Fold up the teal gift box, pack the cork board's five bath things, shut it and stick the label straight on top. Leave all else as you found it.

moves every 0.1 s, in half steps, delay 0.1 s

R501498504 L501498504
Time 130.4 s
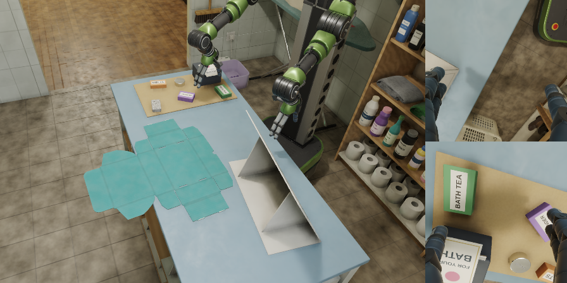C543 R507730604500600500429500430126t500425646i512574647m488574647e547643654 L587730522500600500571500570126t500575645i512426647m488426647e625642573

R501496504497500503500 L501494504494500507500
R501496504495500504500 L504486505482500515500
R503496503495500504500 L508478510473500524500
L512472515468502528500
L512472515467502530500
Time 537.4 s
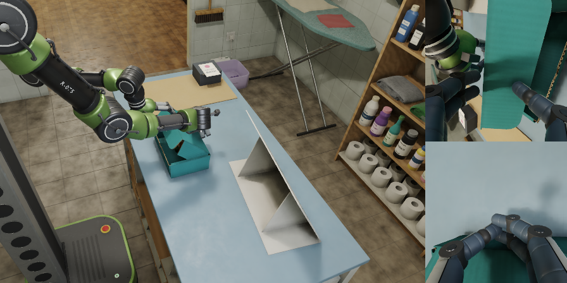C543 R503737516520592533538524411000t500499643i512503645m488502645e436655434 L469710500567568529437573473042t500530645i512471647m488471647e358665510

R495500498t500516491
hold
L497500499
R492500497t500515491 L500504500501500502500
R487500494i500488494 L501510502498500505500
R487500494 L503518503t500498500i500501500m500502500
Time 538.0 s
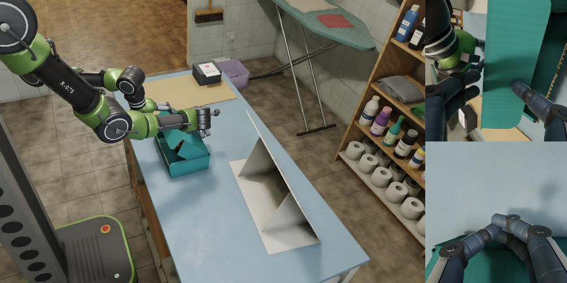C543 R503737516520592533539524411000t500499643i512503645m488502645e436655434 L469710500567569529437573473041t500530646i512471647m488471647e358665510

R487500494 L503528503498500505500t500493498i500505499m500506499
R492500497 L503536501t500487497i500510498m500510498
L502544499t500500501i500501500m500501500
L499546498501500497500t500503501
L496548495505500490500t500506502
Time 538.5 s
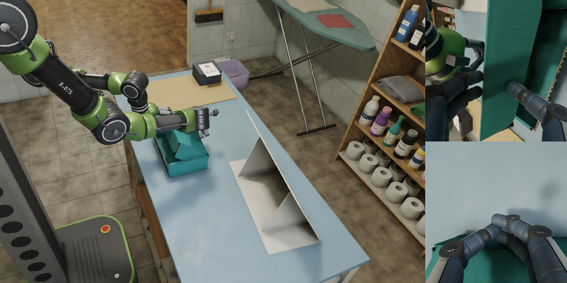C543 R502737516520592533539524411000t500499643i512503645m488502645e435656433 L469717500565571528435571473032t500524645i512475646m488475646e360665509

L491546493506500487500t500501500m500500501
L486538492503500492500t500493499i500505499m500505499
L484528493499500498500
L490516495
Lm500506499
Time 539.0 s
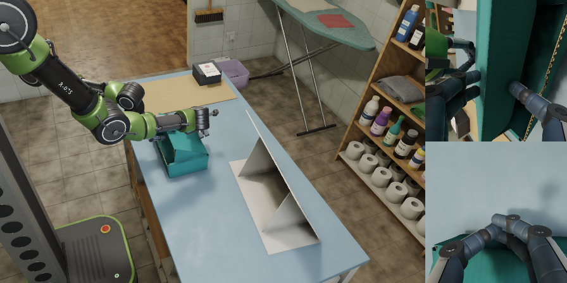C543 R502737516520592533539524411000t500499643i512503645m488502645e435656433 L468725499568567529438574474035t500525645i512473646m488473647e358665510

Li500505499
hold
Li500505499
hold
L498500501498500505500
L497502499492500518500
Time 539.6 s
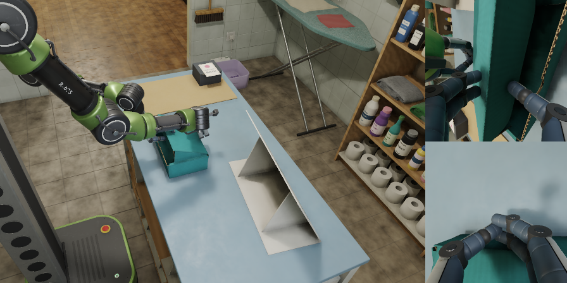C543 R502737516520592533538524411000t500499643i512503645m488502645e434656433 L467726499568567529438574473033t500524645i512474646m488473647e357665510

L492506497486500531500t500498499i500503499m500503499
L482514492482500541500t500499500i500501500m500501500
L474522489480500547500t500501500i500498500m500498500
L471528488481500544500t500503500i500497500m500497500
L477528490481500540500t500504500i500497500m500497500
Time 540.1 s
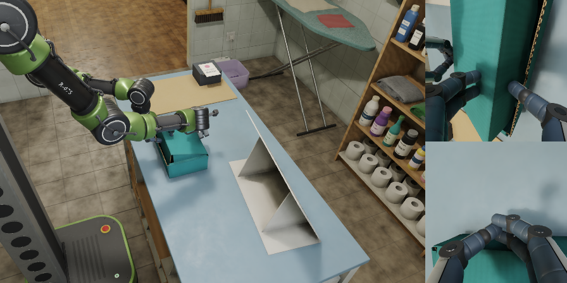C543 R502737516519592533538524411000t500499643i512503645m488502645e434656433 L464728498550584521422554467036t500525645i512472646m488471647e364665508

L487528494485500534500t500506500i500497500m500497500
L493530498489500526500t500519501i500488500m500489500
L496532501t500526502i500487500m500488499
L496532500t500531503i500487500m500488499
L494530500t500535504i500498500m500495500
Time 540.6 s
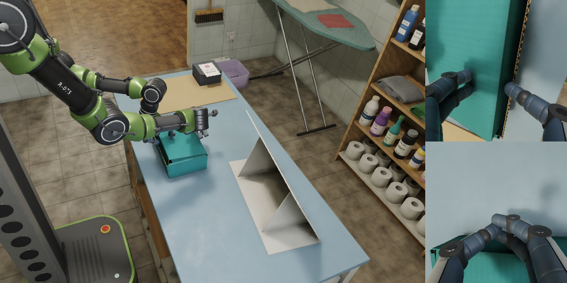C543 R501737516520592533538524411000t500499643i512503645m488502645e434656433 L462732497532594514414535463043t500520640i512460647m488460647e374663507

L494530500t500539504i500503500m500501500
L494530502500500500500t500541503i500505500
Lt500543502i500505500m500504500
Lt500542501m500503500
Li500499501m500501501
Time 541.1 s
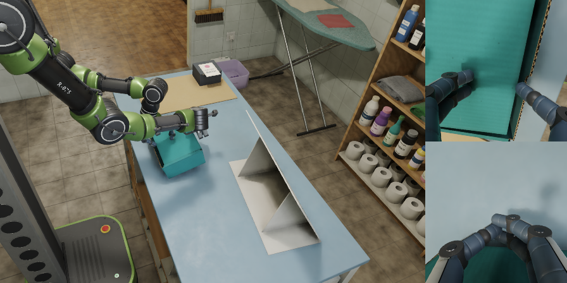C543 R501737515520592533538524411000t500499643i512503645m488502645e435655433 L463732497532594513413534464055t500535643i512464645m488461646e376663507

L493530498i500497502
L500524500i500494502
L507518502i500493503m500497502
L510514505i500491502m500495502
L510512505i500489502m500494502
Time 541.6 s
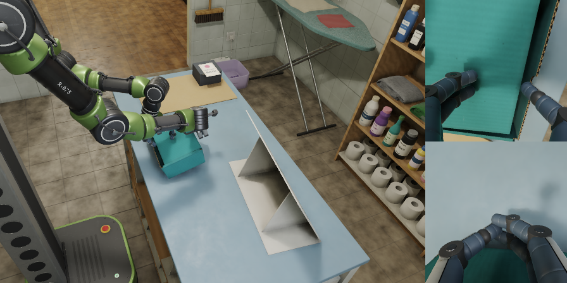C543 R501737516520592533538524411000t500499643i512503645m488502645e435656433 L464731498532594513413534464060t500543645i512468646m488465646e377663507

L510510505t500524498i500488502
L509508505t500521497i500491501
L509506505t500495500i500503500m500503500
L506500504t500480498i500513498m500511498
L505486502t500470496i500519496m500517496
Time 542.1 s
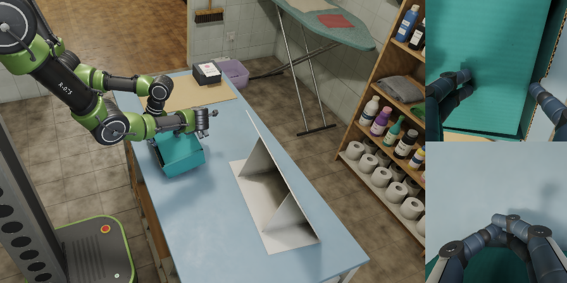C543 R502737516520592533538524411000t500499643i512503645m488502645e434656433 L467730499531594513413533464071t500550646i512461647m488463647e380663507

L505470502i500515497m500514497
L503474501t500505501i500490501m500490501
hold
hold
L500498500
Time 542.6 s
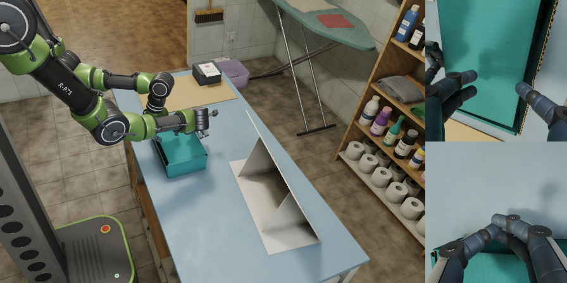C543 R502737515520592533538524411000t500499643i512503645m488502645e434656433 L468727499531594513413534463055t500537645i512465646m488465646e380662507

Li500498500m500498500
hold
hold
L497498499
L495498498
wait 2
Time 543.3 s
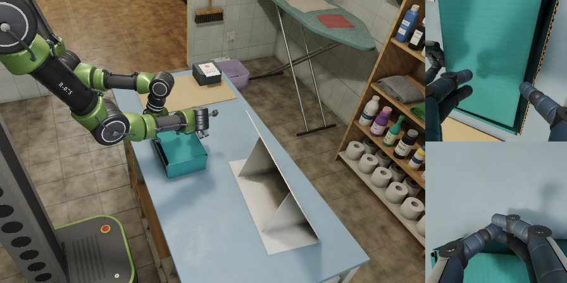C543 R502737516520592533538524411000t500499643i512503645m488502645e434656433 L468727499531594514413534463061t500540645i512461646m488461646e380662507

L497498499
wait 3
Rt500518489i500485492m500484492 L472500505t500502500i500498500m500498500
Rt500523484i500481489m500480488 L448504510499498498500
Ri500480488 L444526511t500502500
Ri500481489 L464544508500498500500
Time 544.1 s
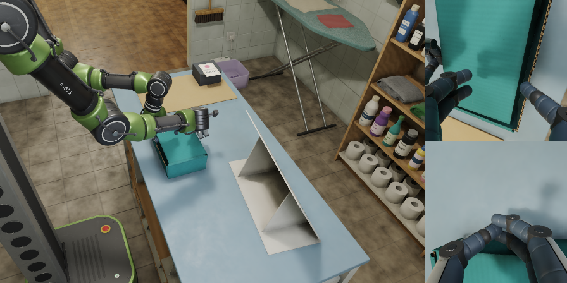C543 R502737516520592533538524411000t500499643i512502645m488502645e434656433 L465727500531594514414534463063t500541645i512460646m488460646e376663508

R495498498t500522485i500481489m500481489 L494542507
R492500497 L517526511
R491500495 L526508511
R489500494 L523502510
Rm500481489 L516498507
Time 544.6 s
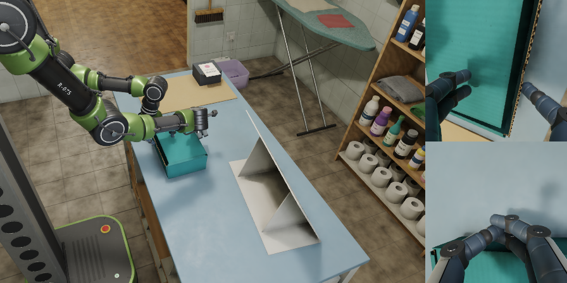C543 R501737515520592533538524411000t500502641i512501644m488500644e433656432 L463733502531594514414534463066t500543645i512460646m488460646e375663508

R490500497t500521485
Rt500520486i500482490 Lt500494500
Lt500493500
Lt500492500
Ri500483490m500482490 Lt500491500
R496500500 L500498500t500491500
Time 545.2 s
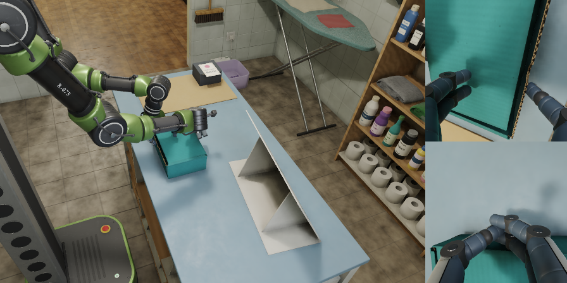C543 R500737515520592533539524411000t500502641i512500644m488500644e433657432 L464733503531594514414533463070t500546645i512460646m488460646e377663508

R506494504500502500500 L489496494t500490500
R516480509 L476486488t500490500
R516430509 L475450486500500489500t500491500
R511380500t500519487m500483490 L484410498500496483500
R495360465506502498500 L507394540507488474500t500503500
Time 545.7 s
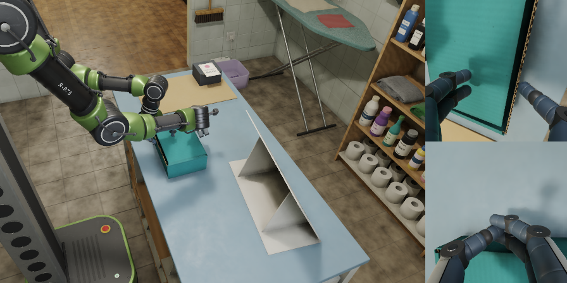C543 R502734516520592533538524411000t500502641i512500644m488500644e434656433 L462731502532594514414535463060t500537645i512460646m488460646e373664508

R485366429510502498500 L529400585514478469500t500502500i500503500m500503500
R478382399516504498500 L545414620521468472500t500503500
R476390389519504499500 L552418634527464476500t500499500i500504500m500504500
R476394385519504499500 L558420636529462482500t500496500i500502500m500502500
R475394387519502499500 L561422639533462485500t500488498i500507499m500507499
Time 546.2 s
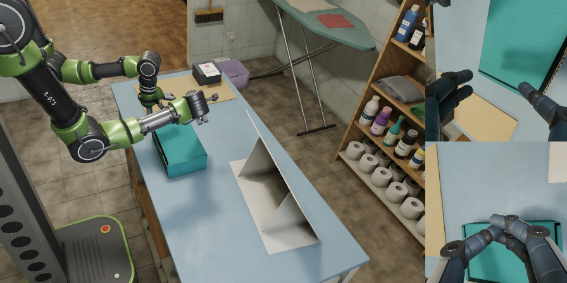C543 R500707503522589540537530412000t500502641i512500644m488500644e421662420 L468711518546585528429553455059t500538645i512462646m488462646e369664510

R475392387521502498500 L561424639534462489500t500497500i500502500m500502500
R471390389521504498500 L561424639535462491500t500488498i500511499m500511499
R471390389521504498500 L560422637534462493500t500504501i500500501m500500501
R470388391519504499500 L560424637534462493500
R469388394516502498500 L558424638534462489500
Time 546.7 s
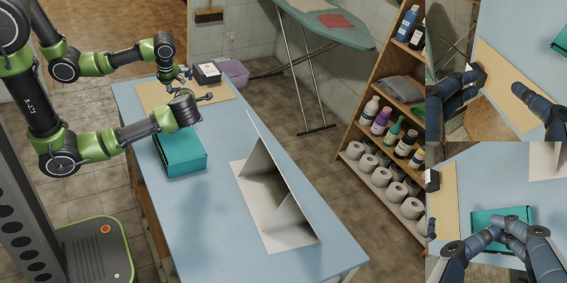C543 R494685480524582552535542416000t500502641i512500644m488500644e407665410 L482695547541571557447570452040t500528644i512470646m488470646e384661513

R468394403514502499500 L557426639537466479500i500498500m500498500
R477424430 L557424639537470473500t500502500
L557422641537472468500t500501500
L558420638534474467500
L558422638533476468500
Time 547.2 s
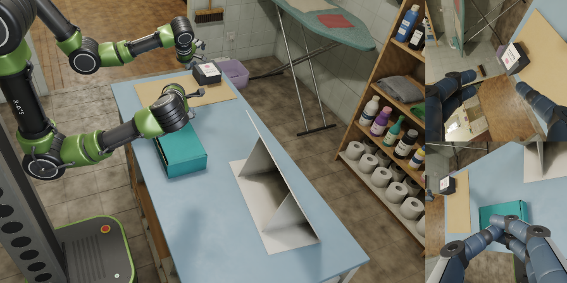C543 R489666463526577559535549420000t500502641i512500644m488500644e401665408 L494679576533549581469587461051t500535645i512466647m488466647e399655519

L556422637528482472500
L551428630521486477500
L535446594514492486500
R496498500502500499500
L503490514503500497500
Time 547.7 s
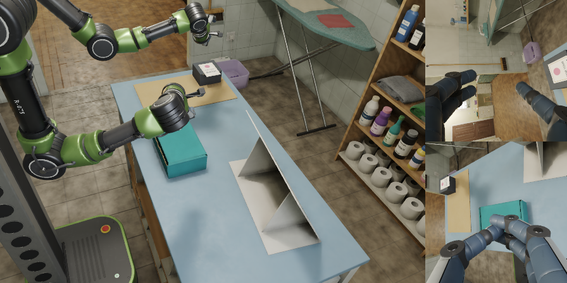C543 R489666463526577559534549420000t500502641i512500644m488500644e401665408 L506664603528527592491596474051t500535645i512466647m488466647e411646528

hold
hold
hold
L500498500
hold
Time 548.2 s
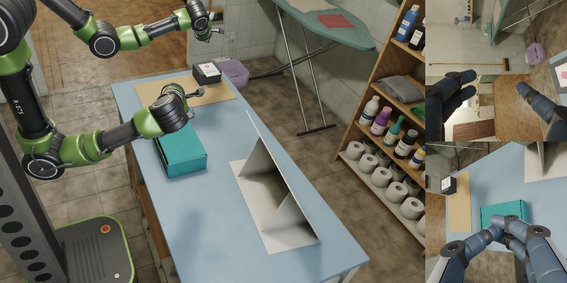C543 R489666463526576559535550421000t500502641i512500644m488500644e401665408 L507663605529526592492597475051t500535645i512466647m488466647e412646529

R497498499
hold
R495496498
hold
hold
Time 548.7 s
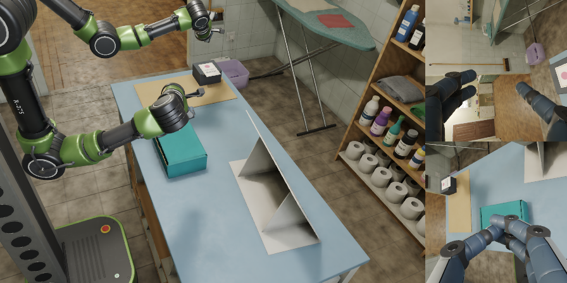C543 R489666463526576559535550421000t500502641i512500644m488500644e401665408 L507663605529526592492597475051t500535645i512466647m488466647e412645529

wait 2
R497504499 L497502499
R497514499e504514500 L497512499e503512501
R497526499e504528500 L497526499e503526501
R497540499e507544502 L497540499e503542501
R500550500e504552500 L498552501e503550501
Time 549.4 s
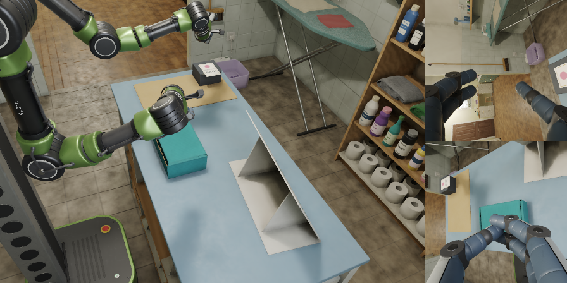C543 R489668463526576559535550421000t500502641i512500644m488500644e400667408 L507665605529526592492597475051t500535645i512466647m488466647e412647529

R500564500e500554500 L498562501e501554502
R497564499e500554500 L497564499e500554500
R497560499e500554500 L497560499e500554500
R497554499e503554501 L497554499e503552501
R497554499e504554500 L497552499e503552501
